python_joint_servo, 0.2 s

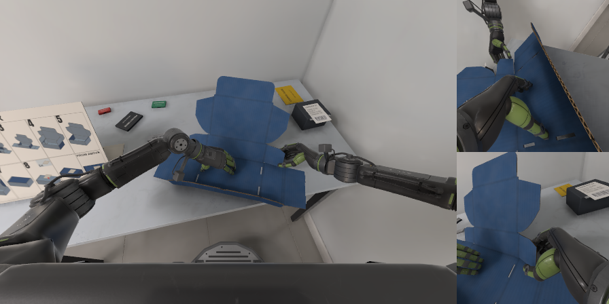R joints 56 67 -97 103 1 -4 134, 456 -200 848, 4 77 -64, 99 -13 -9, 36, tips 15 21 124, 21 72 125, 4 72 126, -13 73 122, -27 75 109. L joints 41 33 -62 96 74 -58 -52, 424 43 815, 15 -4 -99, 9 100 -3, 96, tips 15 12 123, 21 -106 124, 4 -106 126, -13 -107 122, -28 -104 102. Torso joints 459. Base. Head 0 55. Camera 92 0 1417, 57 0 -82, 0 -100 0
right.servo_j([0.979, 1.168, -1.687, 1.806, 0.025, -0.070, 2.331])
right.gripper.move(0.036)
right.move_thumb(0.015, 0.021, 0.124)
right.move_index(0.021, 0.072, 0.125)
right.move_middle(0.004, 0.072, 0.126)
right.move_ring(-0.013, 0.073, 0.122)
right.move_little(-0.027, 0.075, 0.109)
left.servo_j([0.722, 0.576, -1.088, 1.673, 1.291, -1.009, -0.904])
left.gripper.move(0.096)
left.move_thumb(0.015, 0.012, 0.123)
left.move_index(0.021, -0.106, 0.124)
left.move_middle(0.004, -0.106, 0.126)
left.move_ring(-0.013, -0.107, 0.122)
left.move_little(-0.028, -0.104, 0.102)
torso.move(0.459)
base.move(0.000, 0.000, 0.000)
head.move(0.000, 0.961)

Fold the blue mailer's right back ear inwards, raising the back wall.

right.servo_j([1.000, 1.198, -1.704, 1.876, 0.038, -0.107, 2.325])
right.move_index(0.021, 0.073, 0.125)
right.move_little(-0.027, 0.074, 0.109)
left.servo_j([0.721, 0.565, -1.102, 1.654, 1.267, -1.012, -0.895])
left.move_thumb(0.016, 0.011, 0.124)
left.move_middle(0.003, -0.109, 0.126)
